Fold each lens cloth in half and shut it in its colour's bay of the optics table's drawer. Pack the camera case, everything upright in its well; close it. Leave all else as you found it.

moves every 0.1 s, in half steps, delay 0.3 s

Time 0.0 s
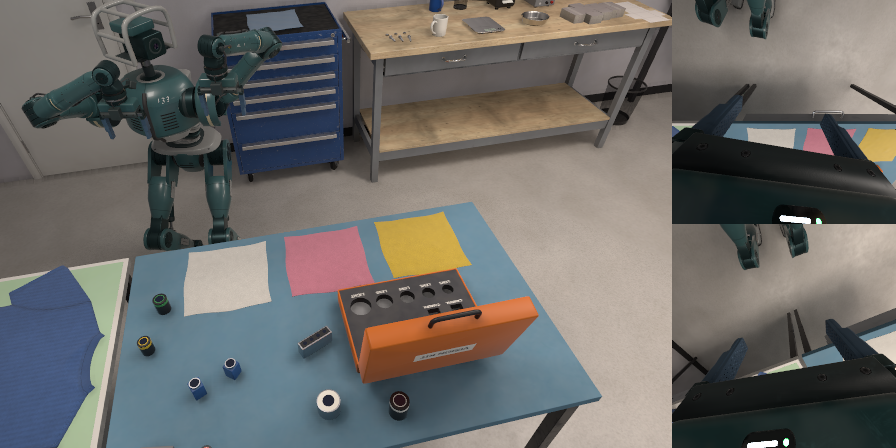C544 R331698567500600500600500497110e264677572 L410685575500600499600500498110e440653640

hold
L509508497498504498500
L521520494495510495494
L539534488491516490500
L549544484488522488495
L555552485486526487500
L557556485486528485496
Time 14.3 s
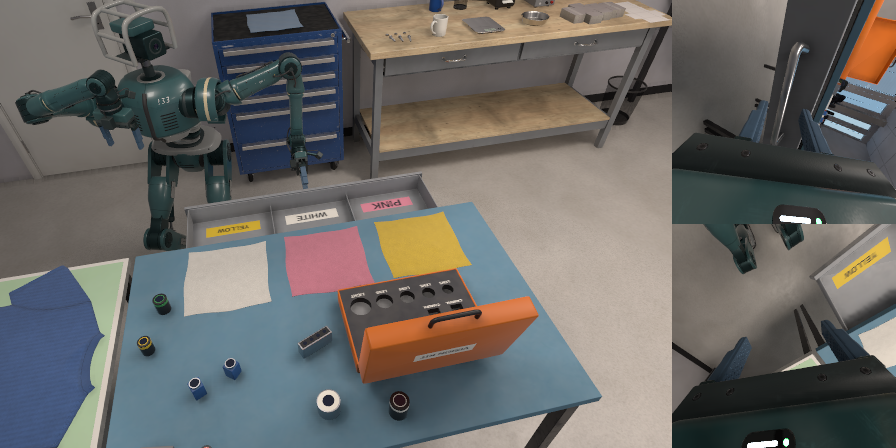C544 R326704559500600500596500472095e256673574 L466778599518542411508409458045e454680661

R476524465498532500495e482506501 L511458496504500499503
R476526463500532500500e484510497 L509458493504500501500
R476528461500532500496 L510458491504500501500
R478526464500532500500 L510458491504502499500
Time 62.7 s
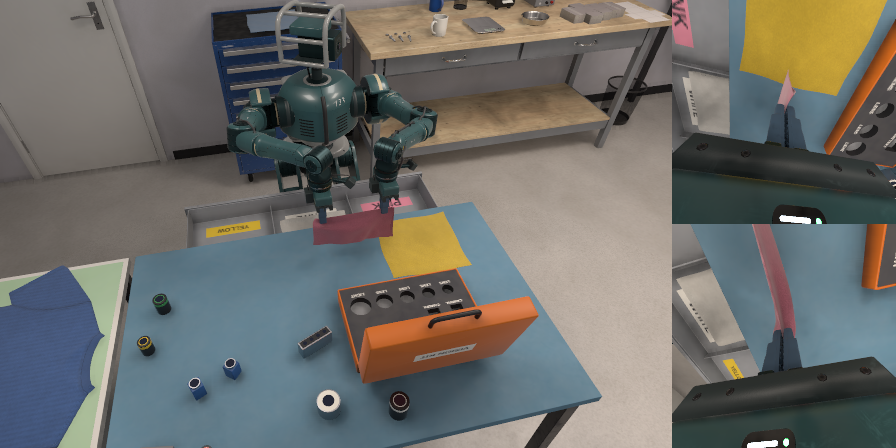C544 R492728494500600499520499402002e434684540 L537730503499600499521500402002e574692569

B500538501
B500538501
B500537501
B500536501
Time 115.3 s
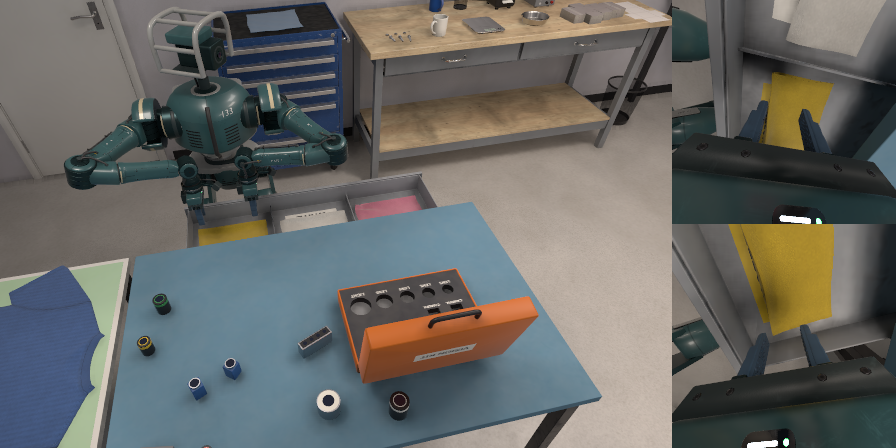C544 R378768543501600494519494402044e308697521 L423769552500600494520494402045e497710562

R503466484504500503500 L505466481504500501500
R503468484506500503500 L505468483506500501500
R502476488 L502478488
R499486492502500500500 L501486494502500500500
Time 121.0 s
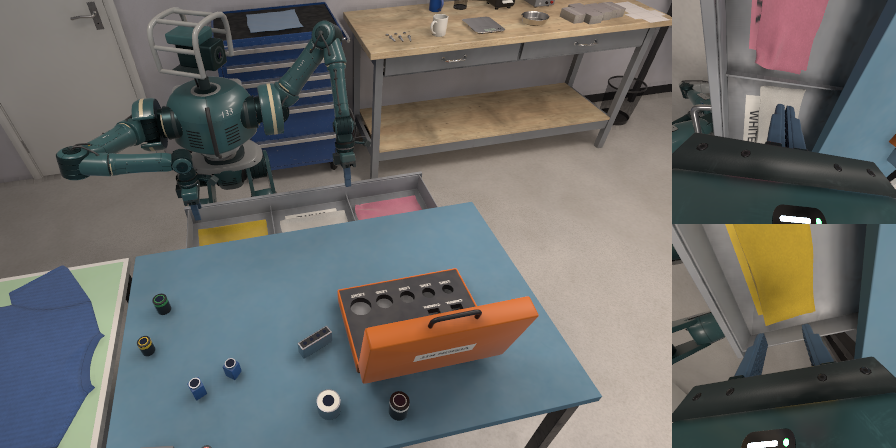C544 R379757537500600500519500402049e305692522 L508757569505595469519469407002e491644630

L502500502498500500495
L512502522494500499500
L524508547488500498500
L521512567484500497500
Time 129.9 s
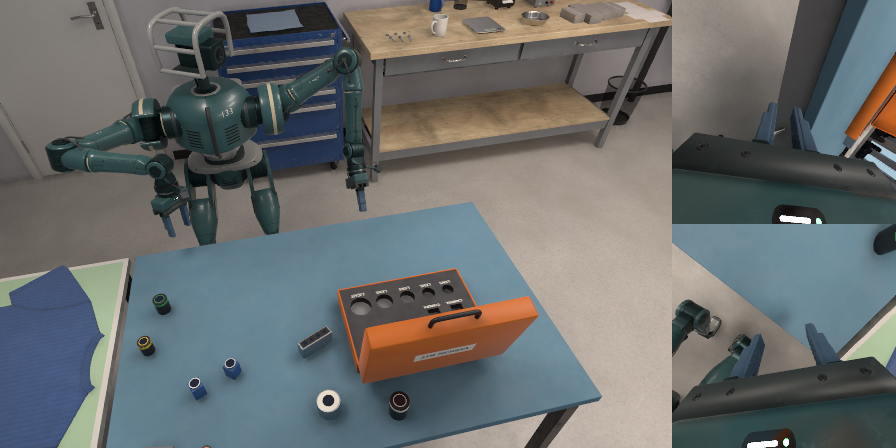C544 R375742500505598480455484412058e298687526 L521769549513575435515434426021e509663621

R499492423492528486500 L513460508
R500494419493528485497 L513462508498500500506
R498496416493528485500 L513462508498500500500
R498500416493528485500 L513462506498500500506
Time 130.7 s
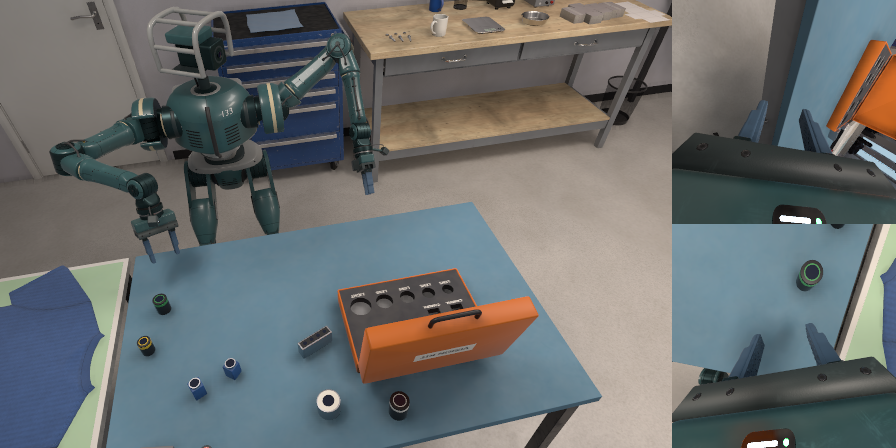C544 R373739465512593464418489444059e302690524 L527751552513573433515431429046e503660643

R501500421493528485500e532506489 L513458506498500500500e485504530
R503500425492526486500 L511462506e487506528
R504498444493518491500 L511474506498500500500e490506521
R504500466495510493500 L507484505
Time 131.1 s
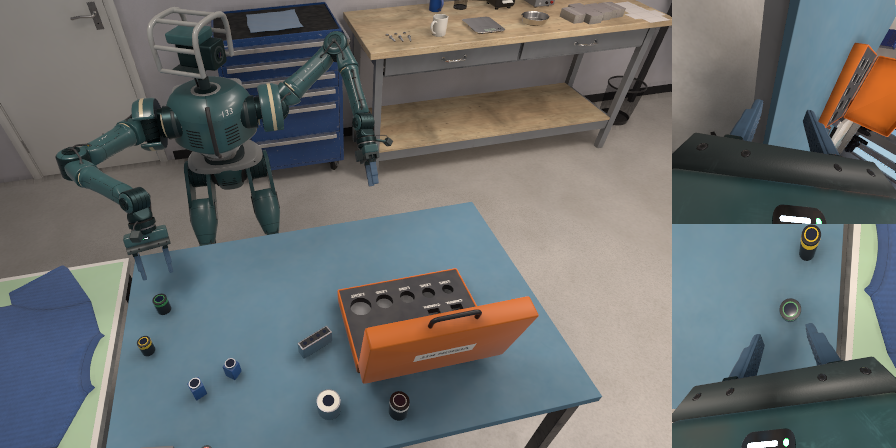C544 R373739449514589456407496463059e307693521 L530742554513571431514430430058e499662652

R501500484
R501500496498502500500 L500496500500500500505
hold
hold
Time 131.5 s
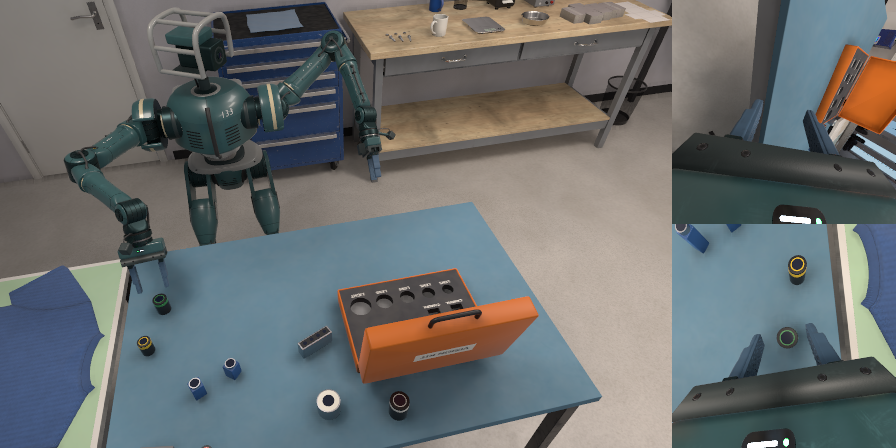C544 R373739440515587452404501472059e312694520 L532738555513571431514429431058e498663655

L500502500500500500497
hold
L500500500
hold
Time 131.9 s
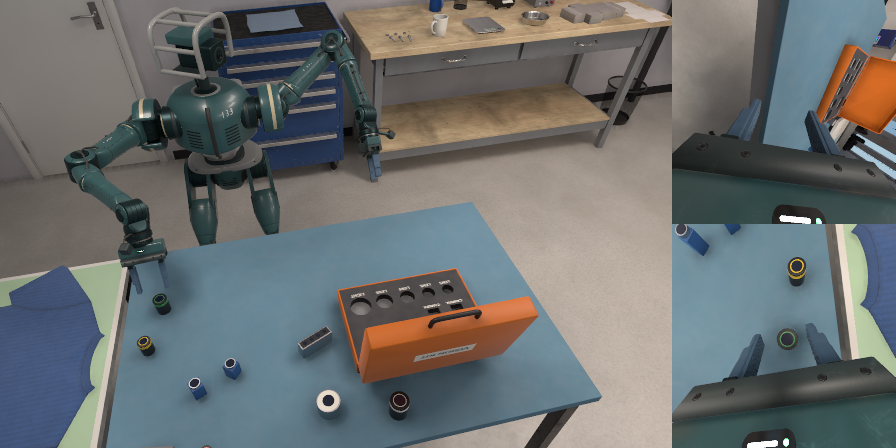C544 R373739440514586452404500472059e312694520 L532738555513571431514429431060e498663655

hold
R500514498
R503528496500500500503
R503546496
R503552496500500500496
R501556496
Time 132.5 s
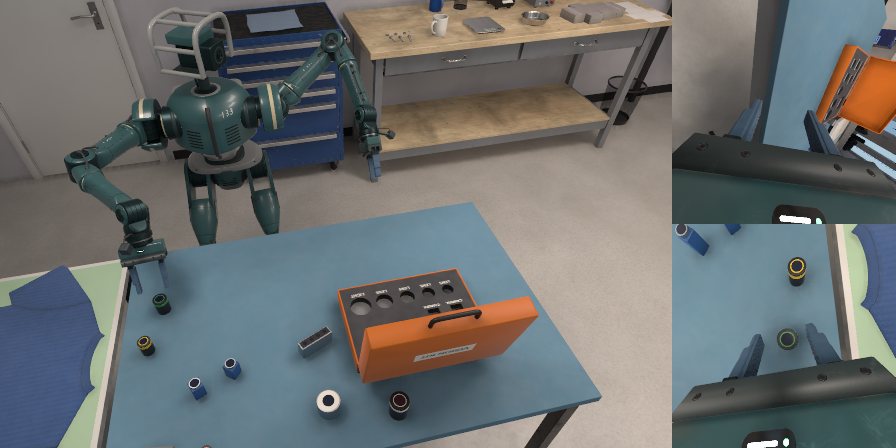C544 R373741440514586452404500472059e312695520 L532738555513571431514429431060e498663655

R501550496
R500538498
R502522500
R502510500
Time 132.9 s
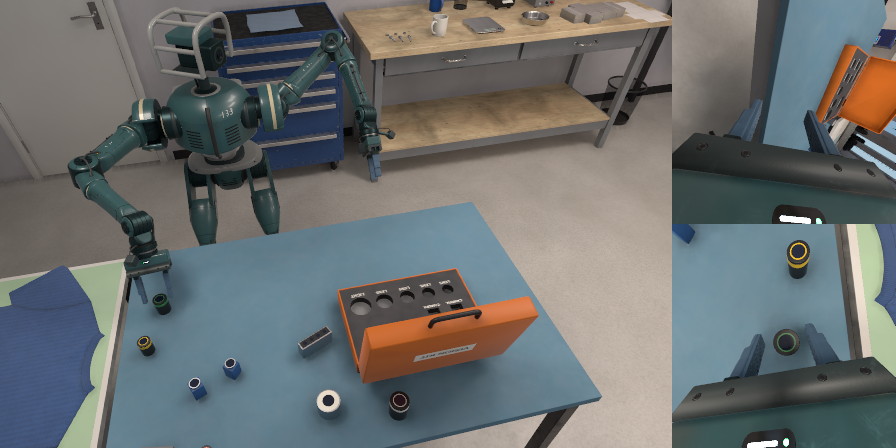C544 R374752439514587452404500472057e313700519 L532738555513571431514429431060e498663655

hold
R500500500502500500500
hold
hold
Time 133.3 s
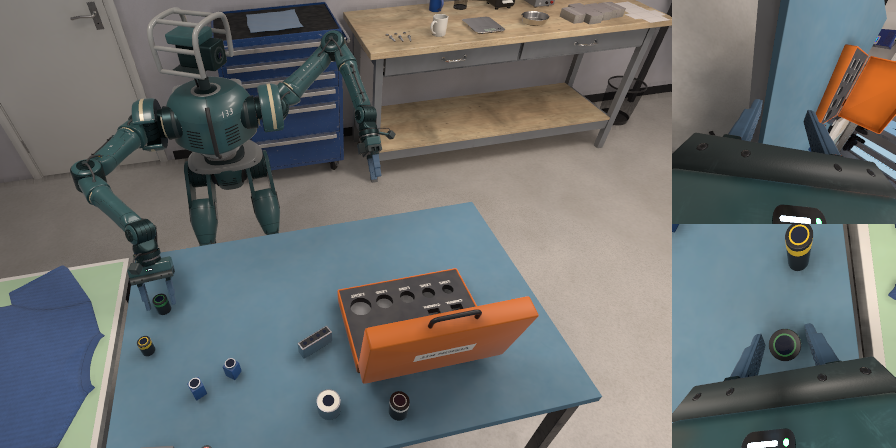C544 R374756439514587452404500472057e313702519 L532738555513571431514429431060e498663655

R500500500500500500493
hold
R500500500500500500493
R500500500500500500493
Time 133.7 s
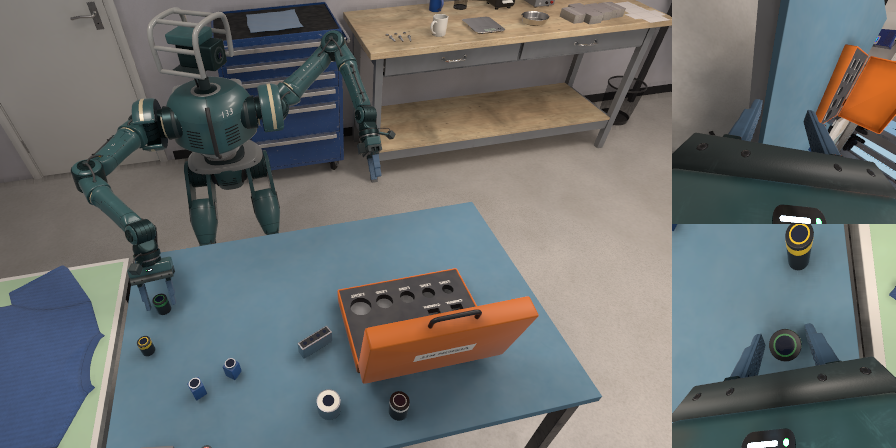C544 R374756439514587453404500472056e314702519 L532738555513571431514429431060e498663655

R500500500500500500493
R500500500500500500493
R500500500500500500493
hold
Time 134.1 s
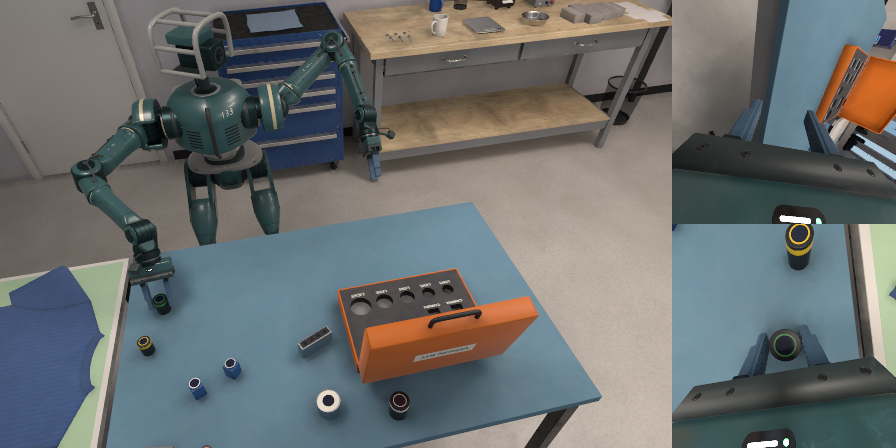C544 R374756439514587453404500472039e314702519 L532738555513571431514429431060e498663655

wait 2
R500488500
R498472500
R502454502
R505446507
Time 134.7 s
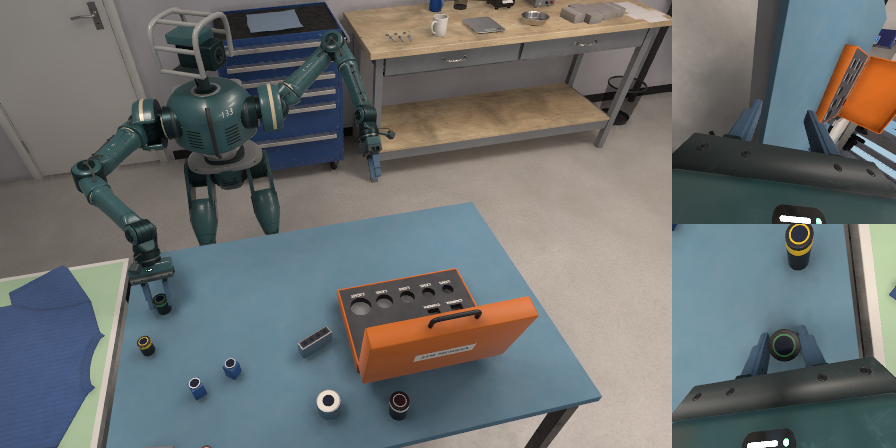C544 R374756439514587453404500472038e314701519 L532738555513571431514429431060e498663655

R513446517
R520452524
R526456529
R528456535
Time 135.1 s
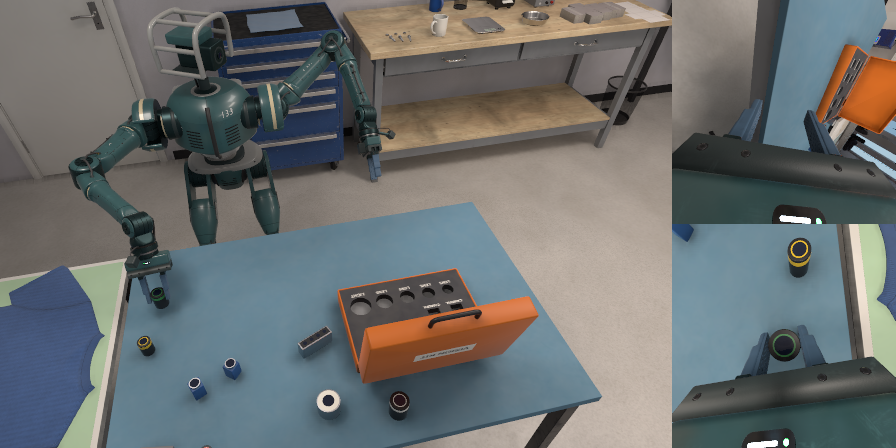C544 R374747440514587453404500472038e313697519 L532738555513571431514429431060e498663655

R528454537e501468504
R526458535e503470505
R520470526e504480503
R514486515e504492503
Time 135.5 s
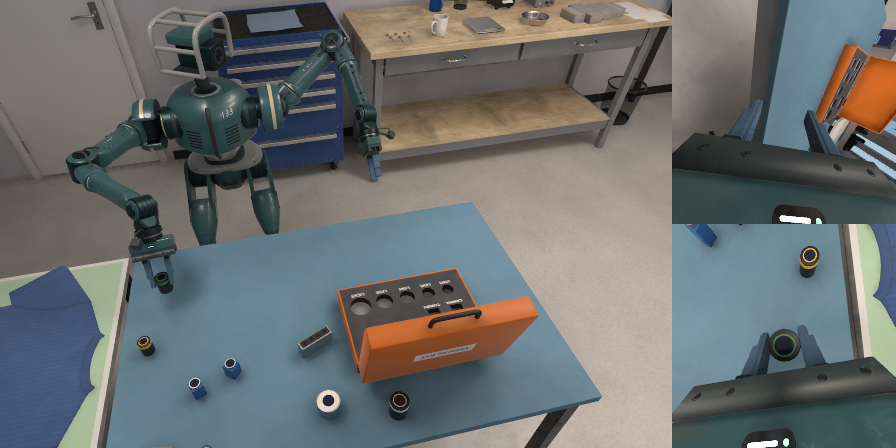C544 R380737447514587452404500472038e313691520 L532738555513571431514429431060e498663655

R507494507
hold
hold
hold
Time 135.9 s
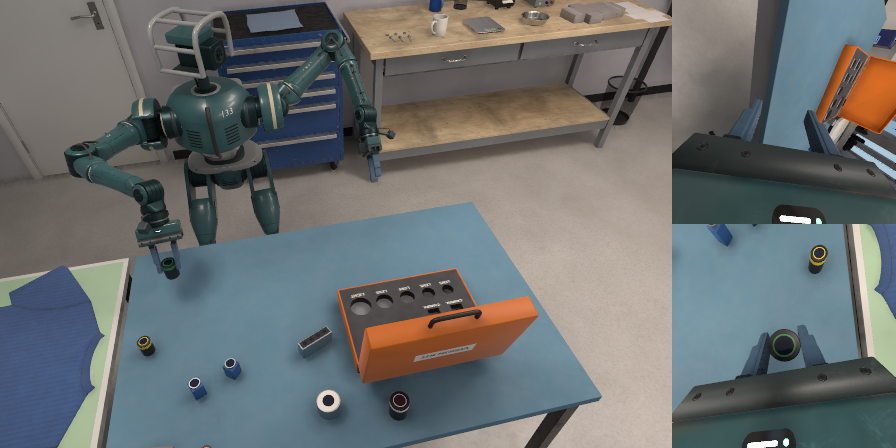C544 R384732452514587453404500472038e314688520 L532738555513571431514429431060e498663655

hold
B506503506
B516509517
R502500498500500500500 B528515530
B538521540
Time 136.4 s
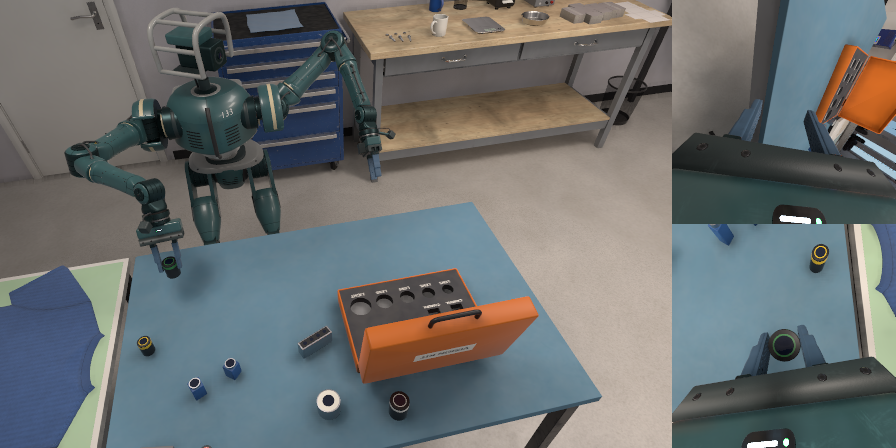C544 R384732452514587453404500472038e315688519 L532738555514571431514429431060e498663655

R502500498 B546526549
B552530555
B555532559
B555532560
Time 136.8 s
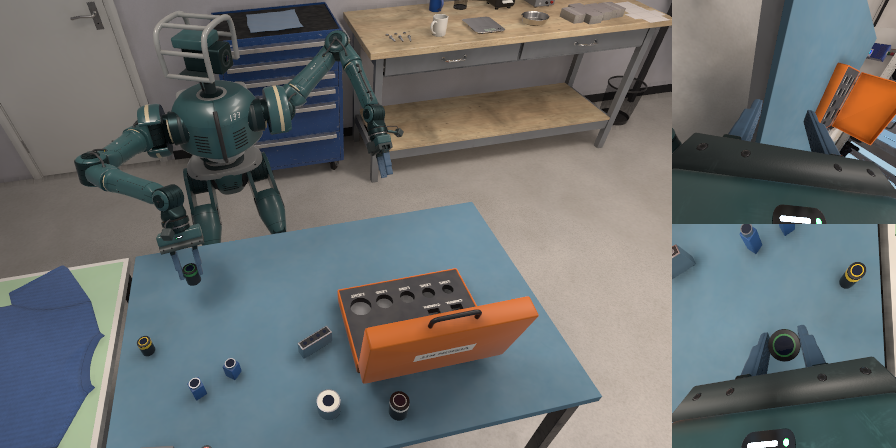C544 R404731443518587454406501465038e330688506 L544738558519571432519429432060e502663655

B553531558
B550528554
B543524547
B534519537
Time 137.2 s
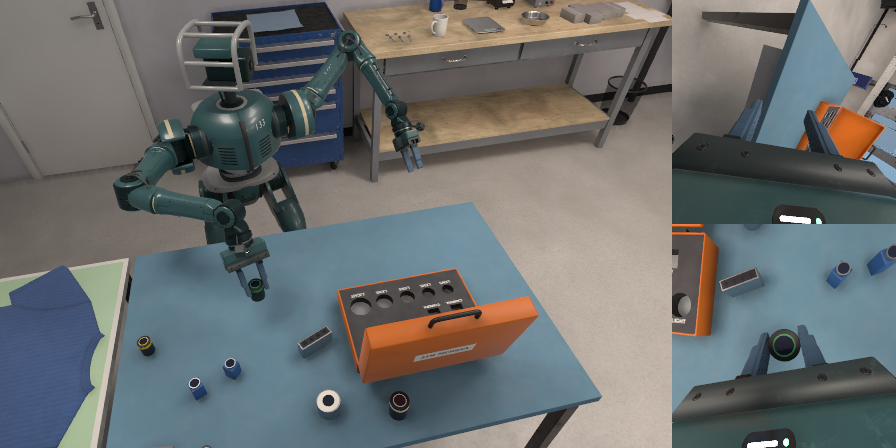C544 R459732429526587458415500447038e378688474 L574738568532571437532429437060e515663656

B524514526
B513507514
hold
B501500501
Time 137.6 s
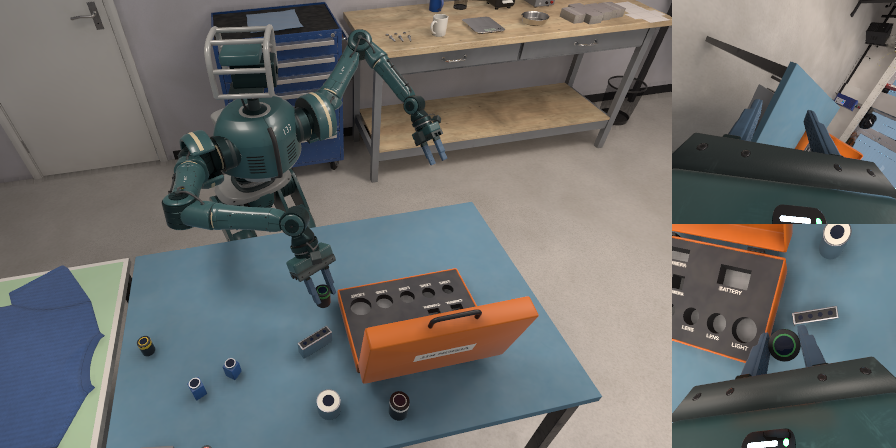C544 R497732425531587462422500437038e407688461 L592738578539571441540429442060e522663657

hold
B503502503
B504502504
B505503505
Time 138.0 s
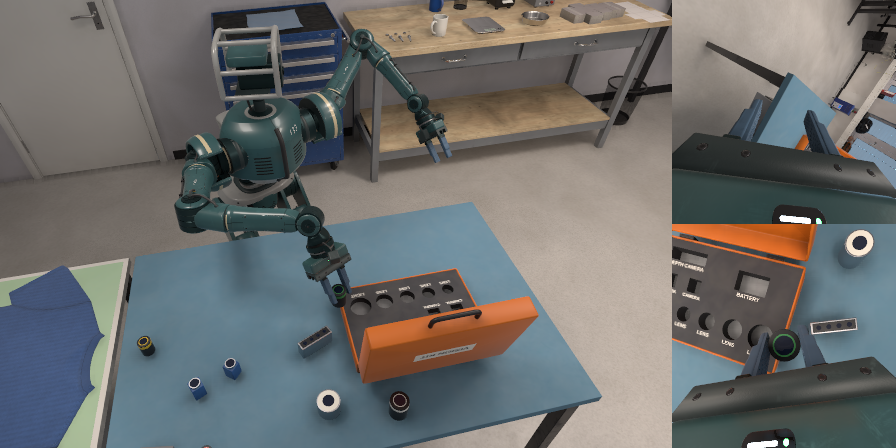C544 R501731425532587462424501436038e409688460 L594738580541571442541429442060e523663657

B506503506
B507503507
B507503507
B508504508
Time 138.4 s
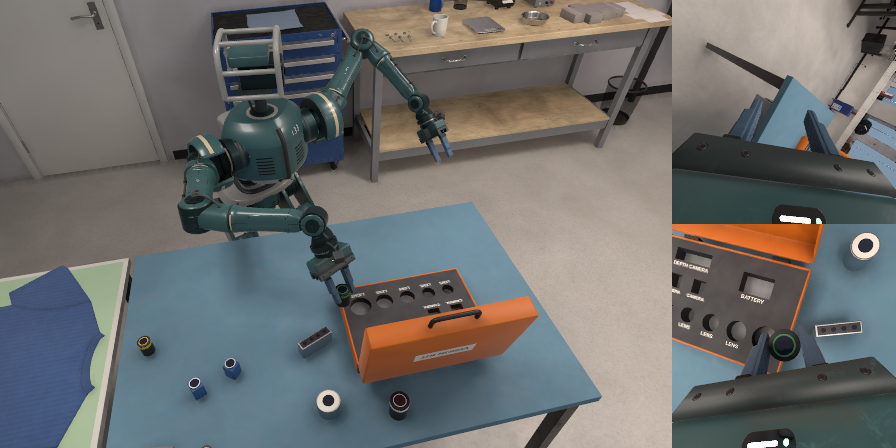C544 R505732425533587463424500435038e413688459 L596738581541571443542429443060e524663658

B508505508
B508505509
B509504509
B509504510
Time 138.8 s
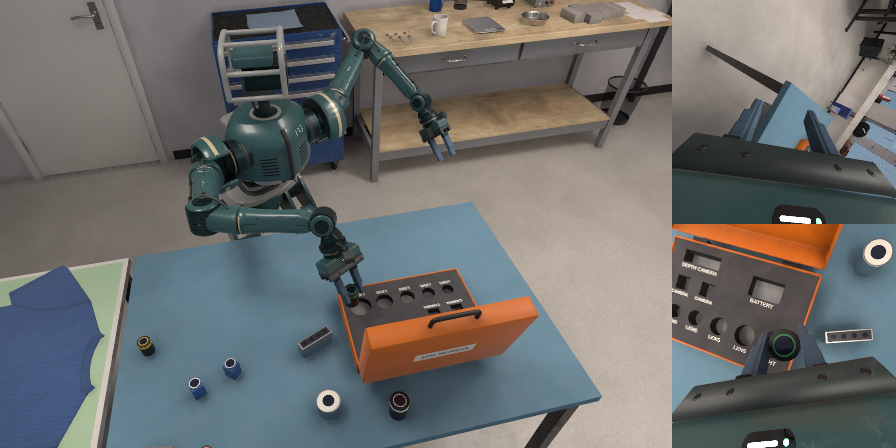C544 R511732425534587464426500433038e419688456 L599738583543571444543429444060e525663658

B510505510
B510505510
B510505510
B509505510
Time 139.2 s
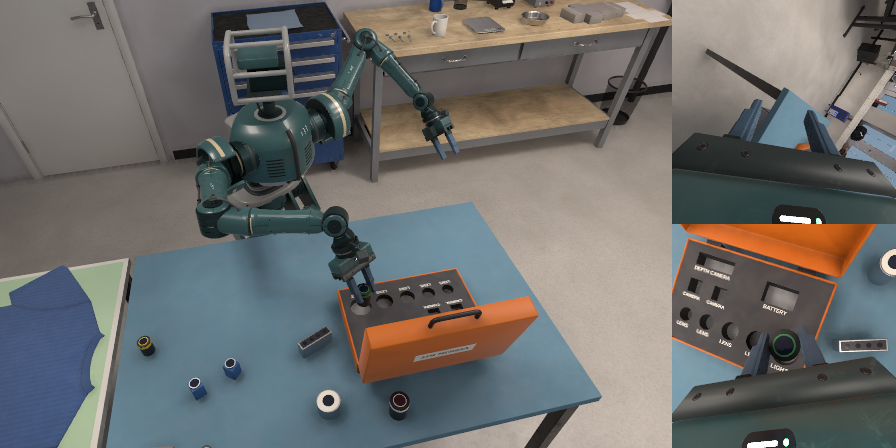C544 R519732426534587465428500431038e427688454 L602738585544571445545429445060e526663659

B509505510
B509505510
B509505510
B509505509
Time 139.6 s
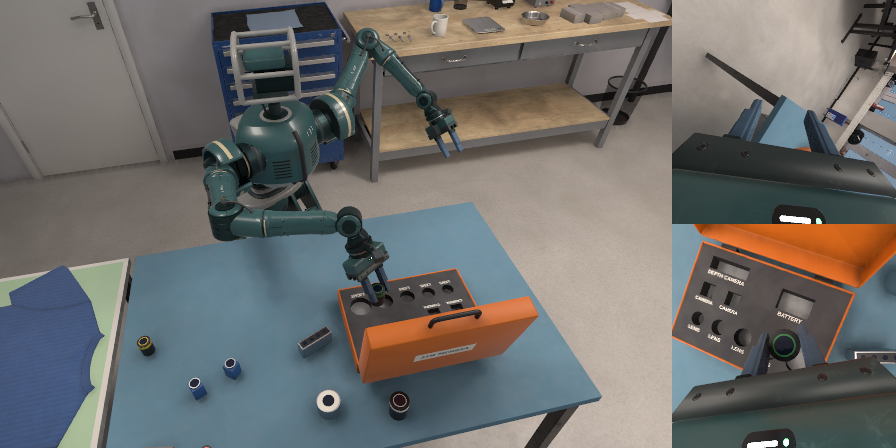C544 R528732426536587466430500429038e434688452 L606738588546571446546429446060e528663659

B508504508
B507504508
B507503507
B506503507
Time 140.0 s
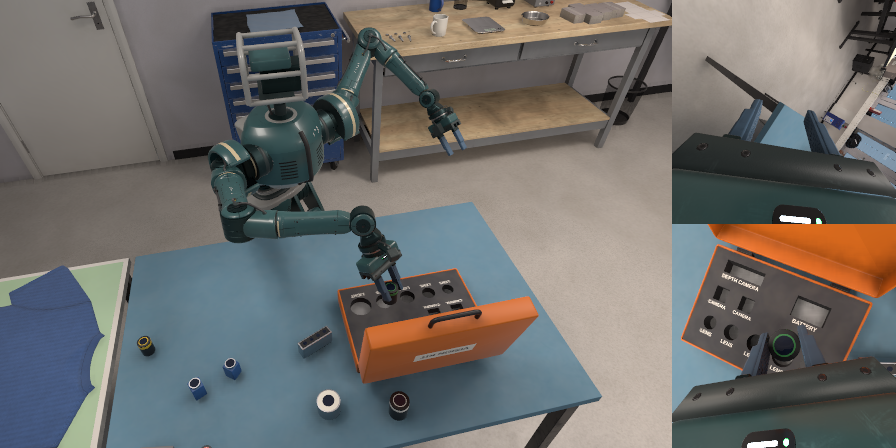C544 R536732427536587467432500427038e442688450 L610738591547571447548429448060e530663660

B505503506
B505503505
B504502503
B503501503
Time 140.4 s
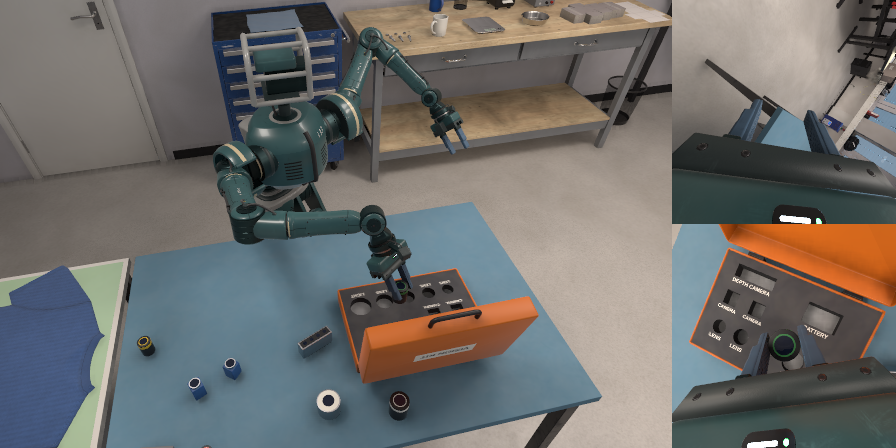C544 R542732428537587467434500425038e447688449 L612738594548571448549429449060e531663661

hold
hold
B501500500
B501501501
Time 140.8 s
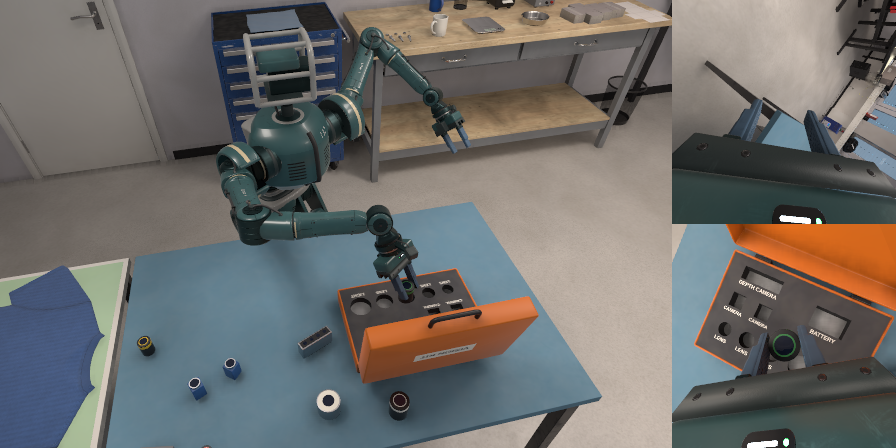C544 R545732428538587468434500425038e449688448 L614738595549571449549429449060e531663661

B502501502
B502501503
B503502503
B504502504
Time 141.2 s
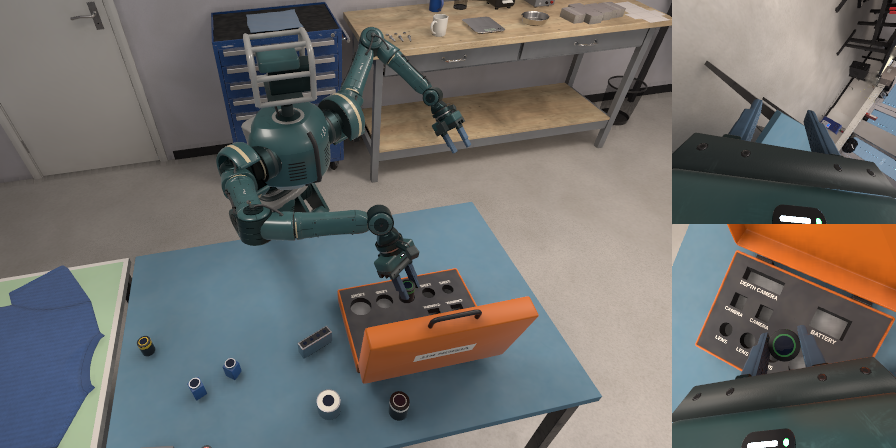C544 R546732428538587468434500424038e450688448 L614738595549571449550429449060e531663661

B504502504
B504502504
B504502505
B505502505
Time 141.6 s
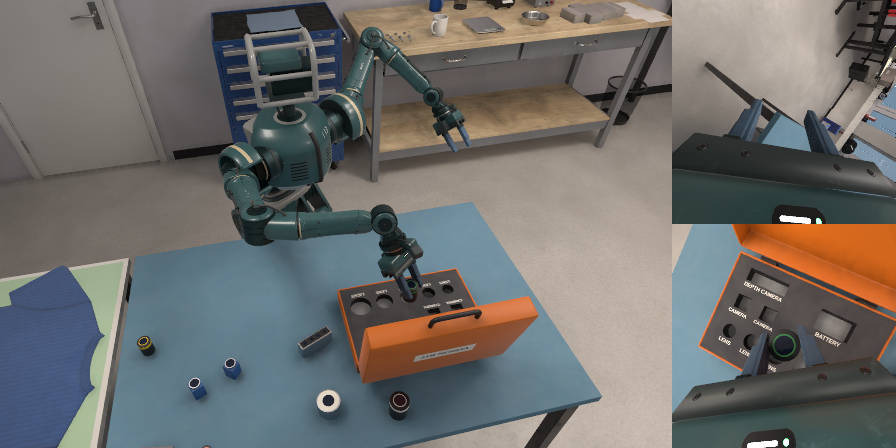C544 R549732429538587468435500424038e453688448 L615738596549571450550429450060e532663661

B505503505
B504503504
B504502504
B504501504
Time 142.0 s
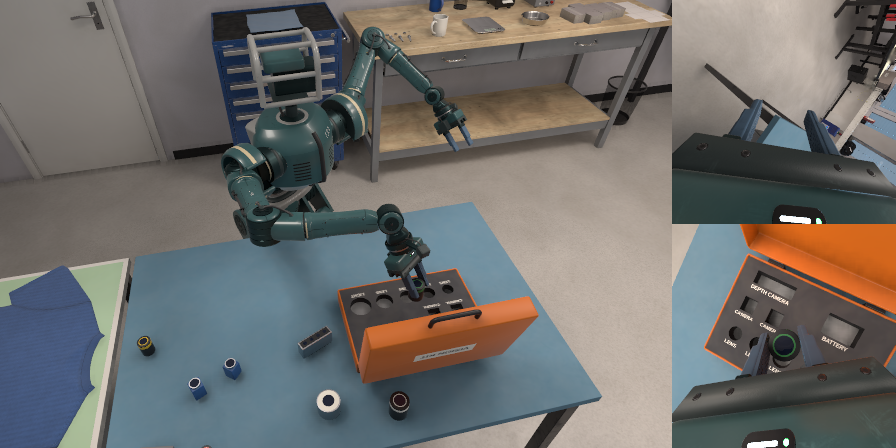C544 R553732429538587469436500423038e457688447 L617738598550571450551429451060e533663662

B498500498
B491498491
B487498487
hold
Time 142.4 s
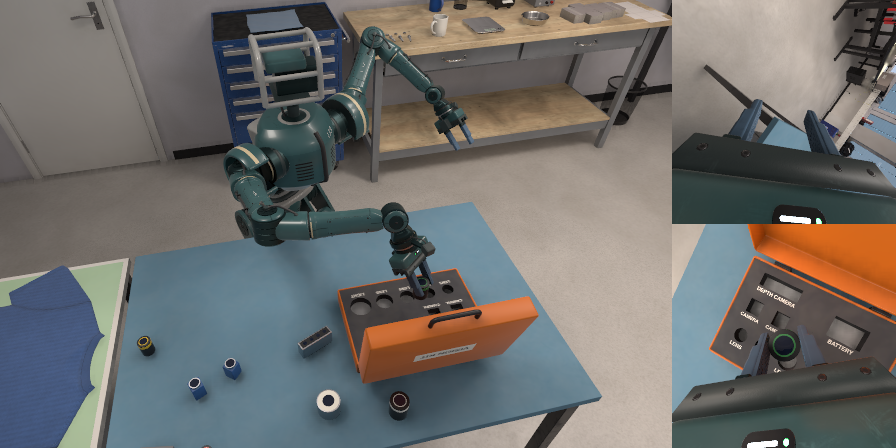C544 R555731430539587469437500422038e459688446 L617737599551570451551429451060e533663662

hold
hold
hold
hold
